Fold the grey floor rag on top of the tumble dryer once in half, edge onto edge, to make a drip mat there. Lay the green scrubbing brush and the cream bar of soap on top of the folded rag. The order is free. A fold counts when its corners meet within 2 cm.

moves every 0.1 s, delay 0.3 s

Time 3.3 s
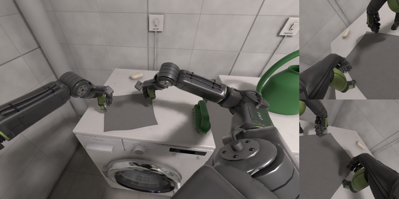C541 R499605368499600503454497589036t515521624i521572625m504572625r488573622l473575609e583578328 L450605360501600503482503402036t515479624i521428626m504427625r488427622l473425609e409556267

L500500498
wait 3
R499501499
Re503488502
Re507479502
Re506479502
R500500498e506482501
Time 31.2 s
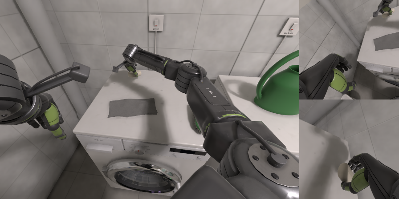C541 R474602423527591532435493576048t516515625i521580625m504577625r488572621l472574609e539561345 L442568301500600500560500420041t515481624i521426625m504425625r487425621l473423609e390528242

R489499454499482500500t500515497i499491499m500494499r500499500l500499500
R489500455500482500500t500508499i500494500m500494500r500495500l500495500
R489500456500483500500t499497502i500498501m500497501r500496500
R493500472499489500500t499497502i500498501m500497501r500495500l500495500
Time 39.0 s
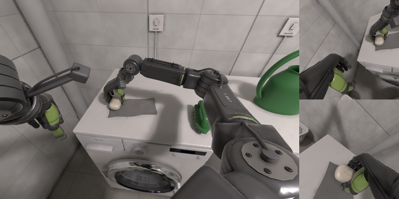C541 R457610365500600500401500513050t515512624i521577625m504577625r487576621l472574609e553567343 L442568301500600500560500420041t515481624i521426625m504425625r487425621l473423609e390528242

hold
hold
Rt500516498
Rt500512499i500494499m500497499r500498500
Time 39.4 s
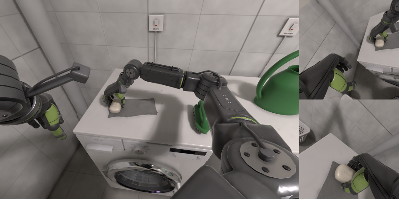C541 R457612365500600500401500513050t515512624i521577625m504577625r487576621l472574609e553569343 L442568301500600500560500420041t515481624i521426625m504425625r487425621l473423609e390528242

Rt500504500i500498500m500499500r500499500
Rt500499500i500501500m500501500r500501500l500501500
Rt500497500i500503500m500503500r500503500l500504500
Rt500496500i500505500m500505500r500505500l500506500
Rt500490500i500513500m500512500r500514500l500517499
R500501499t500494500i500511500r500512500
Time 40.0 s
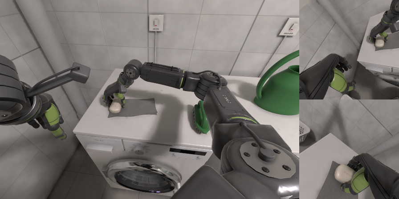C541 R457612365500600500401500513054t515509624i521578625m504579625r487577622l472575609e553569343 L442568301500600500560500420041t515481624i521426625m504425625r487425621l473423609e390528242

Rt500497500i500507500
Rt500501500l500502499
hold
R500498499
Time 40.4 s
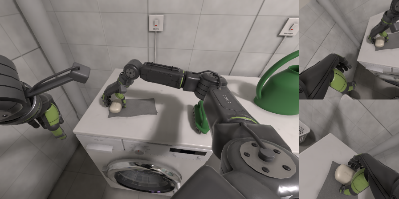C541 R457612365500600500401500513073t515502624i521590625m504590625r487590622l472592608e553569343 L442568301500600500560500420041t515481624i521426625m504425625r487425621l473423609e390528242

R500489499
R502478498l501499501
R512474497
R524476495
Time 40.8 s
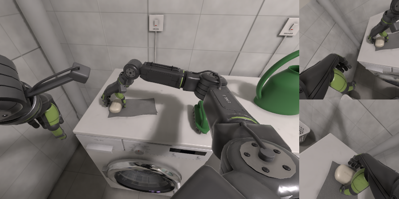C541 R457610365500600500401500513072t515503624i521591625m504590625r487591622l472592608e553568343 L442568301500600500560500420041t515481624i521426625m504425625r487425621l473423609e390528242

R538482492l500501500
R547488490
R551491490500500500500
R551492490
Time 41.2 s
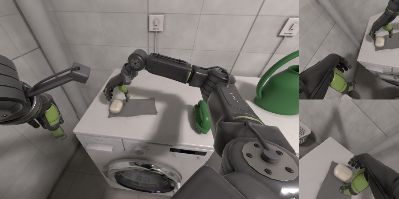C541 R467600363500600500401500513072t515503624i521591625m504590625r487591622l473591608e563564342 L442568301500600500560500420041t515481624i521426625m504425625r487425621l473423609e390528242

R551492490
R551492490
R551492490
R551492490
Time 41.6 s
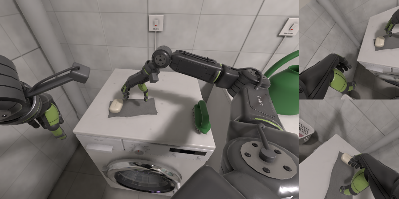C541 R490595359500600500401500513072t515503624i521591625m504590625r487591622l473592608e583560332 L441568301500600500560500420041t515481624i521426625m504425625r487425621l473423609e390528242

R551492489
R551491489500501499500
R551491490e529489459
R551492490e524493459
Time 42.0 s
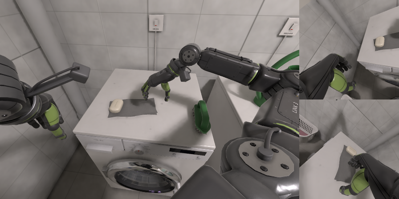C541 R512591355500600500401500513072t515503624i521591625m504590625r487591622l473592608e601554316 L441568301500600500560500420041t515481624i521426625m504425625r487425621l473423609e390528242

R551492490
R551493490
R550496490
R547501491
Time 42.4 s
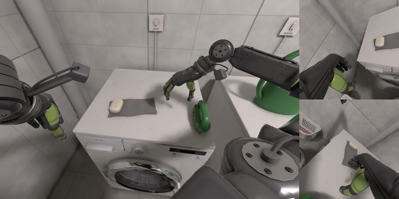C541 R538586350500600501401500514072t515503624i521591625m504590625r487591622l473592608e612549297 L441568301500600500560500420041t515481624i521426625m504425625r487425621l473423609e390528242

R537506493
R526508495
R512506497
hold
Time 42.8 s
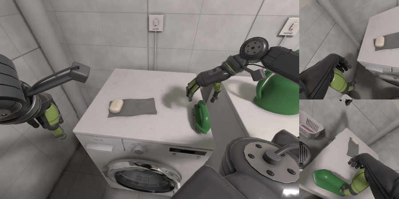C541 R555587347500600501401500514072t515503624i521591625m504590625r487591622l473592608e616548282 L441568301500600501560501420041t515481624i521426625m504425625r487425621l473423609e390528242

hold
hold
R500501500500501500500
R499506498t500512500i500488500m500488500r500488500l500488501
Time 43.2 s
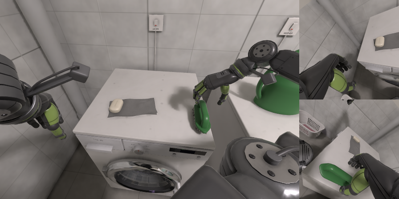C541 R559588346500600500401500514072t515503624i521591625m504590625r487591622l473592608e617548280 L441568301500600501560501420041t515481624i521426625m504425625r487425621l473423609e390528242

R496514496500500500500
R496520496t500511500i500489500m500489500r500490500l500496500
R497521497t500504500i500499500m500499500r500496500l500498499
R498520498t500502500i500498500m500498500
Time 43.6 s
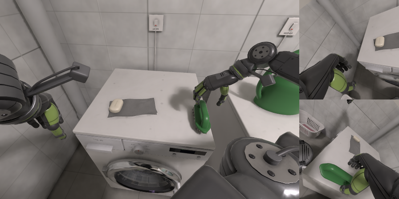C541 R558591345500600500401500515055t515511624i521581626m504582625r487582622l473581610e617548279 L441568301500600501560501420041t515481624i521426625m504425625r487425621l473423609e390528242

R499519499t500502500i500497500
R499514500t501507499i500494499m500496499
Rt500501500i500499500m500499500
Rt500499500i500502500
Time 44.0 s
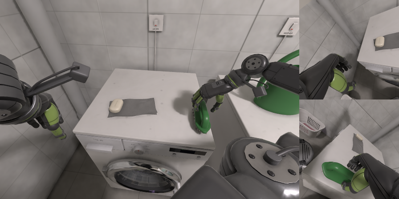C541 R558600344500600500401500515047t515516624i521578626m504578625r487578622l473579609e617548279 L441568301500600501560501420041t515481624i521426625m504425625r487425621l473423609e390528242

hold
Rm500501500
Rt500505500i500495500m500495500r500495500l500494500
Rt500505500i500495500
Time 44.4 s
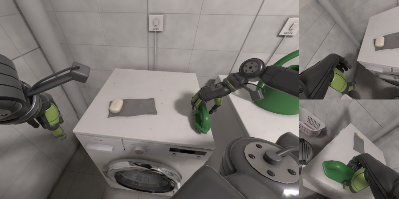C541 R557601345500600500401500515045t515517624i521577625m504577625r487578622l473579609e617548279 L441568301500600501560501420041t515481624i521426625m504425625r487425621l473423609e390528242

Ri500495500r500495500l500494500
Rt500504500i500495500m500495500r500495500l500495500
Ri500495500m500495500r500495500l500495500
Rt500504500i500495500m500495500r500495500l500495500
Rt500504500i500495500m500495500r500495500l500496500
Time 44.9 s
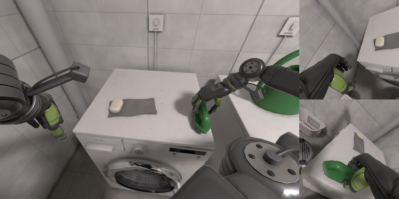C541 R557601345500600500401500515034t515522624i521571625m504571625r487572622l473572609e617548279 L441568301500600501560501420041t515481624i521426625m504425625r487425621l473423609e390528242

Rt500504500i500495500m500495500r500495500l500495500
Rt500504500i500495500m500495500r500495500
Rt500504500i500495500m500495500r500494500l500496500
Rt500504500i500495500m500495500r500494500l500496500
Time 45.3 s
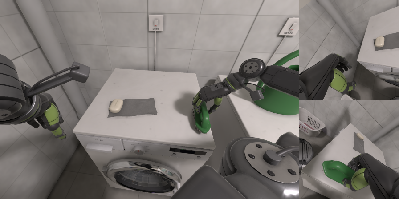C541 R557601345500600500401500515023t515527624i521565625m504564625r487565622l473566609e617548279 L441568301500600501560501420041t515481624i521426625m504425625r487425621l473423609e390528242

Rt500504500i500495500m500495500r500494500l500496500
Rt499505500i500494500m500495500r500494500l500496500
Rt499500500i500499500m500495500r500494500l500496500
Ri500500499m500495500r500499499l500495500
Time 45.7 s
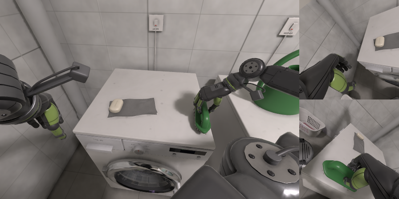C541 R557601345500600500401500515014t516530624i521560626m504559625r487559622l472562609e617548279 L441568301500600501560501420041t515481624i521426625m504425625r487425621l473423609e390528242

Rt500504499i500496499m500499500r500498499l501500500
Rt500510498i500494499l501500500
Rt501514497i500492498m500500499r500499500
Rt501516496i499491497m500498499r501498499
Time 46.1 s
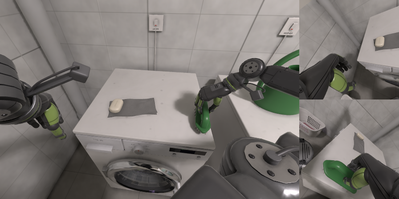C541 R557601345500600500401500515012t515529625i521559626m504553625r487555622l472557609e617548279 L441568301500600501560501420041t515481624i521426625m504425625r487425621l473423609e390528242

Rt501514496
hold
hold
R499497499r500499500
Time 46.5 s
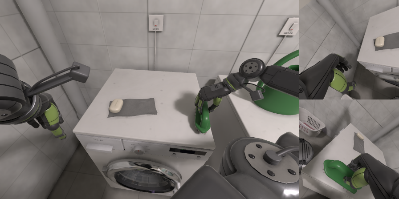C541 R557601345500600500401500515009t515532625i521558626m504553625r487555622l473559609e617548279 L441568301500600501560501420041t515481624i521426625m504425625r487425621l473423609e390528242

R499491499
R500485499
R500482499
R499482499
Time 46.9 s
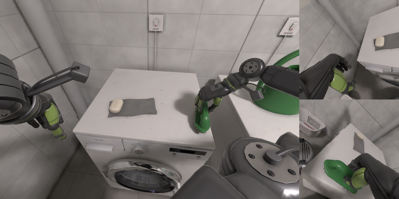C541 R557600344500600500401500515008t516532625i521558626m504553625r488555622l473559609e617548279 L441568301500600501560501420041t515481624i521426625m504425625r487425621l473423609e390528242

R499485500e500503502
R499490500
hold
hold
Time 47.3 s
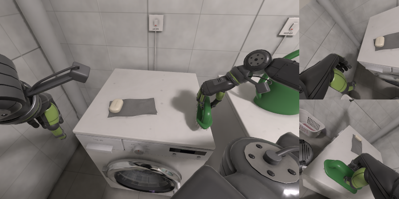C541 R557593344500600500401500515008t516532624i521558626m504553625r488555622l473559609e617548279 L441568301500600501560501420041t515481624i521426625m504425625r487425621l473423609e390528242

hold
R499500499
hold
hold
hold
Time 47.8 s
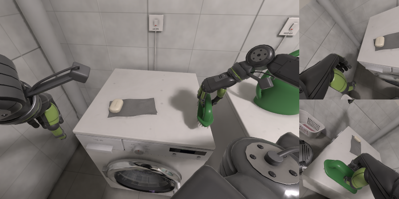C541 R557591344500600500401500515008t516532624i521558626m504553625r488555622l473559609e617548279 L441568301500600501560501420041t515481624i521426625m504425625r487425621l473423609e390528242

R487500503500503500500
R474500508500508500500
R463500512500512500500
R454500514500515500500
R450500515500516500500
R449500515501517501500
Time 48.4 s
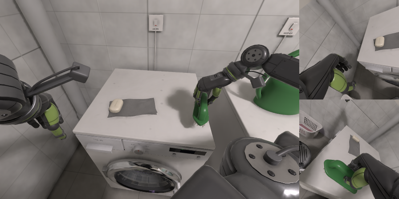C541 R548591348500600500403500525008t516532624i521558626m504553625r488555622l473559609e616547285 L441568301500600501560501420041t515481624i521426625m504425625r487425621l473423609e390528242

R449500515501517501500
R449499515501517500500t500512497m501499499l500498499
R449500516500517500500
R449500516500517501500
